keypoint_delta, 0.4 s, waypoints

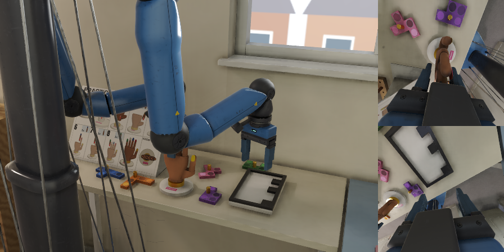R 210 562 1110, 0 100 0, 71 0 -71, 74. L -45 596 1250, 0 100 0, -39 0 -92, 46. Base. Camera 741, 0 37 93, 100 0 0

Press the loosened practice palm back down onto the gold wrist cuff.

R499500500 L499503500500500499500500499 B500500500
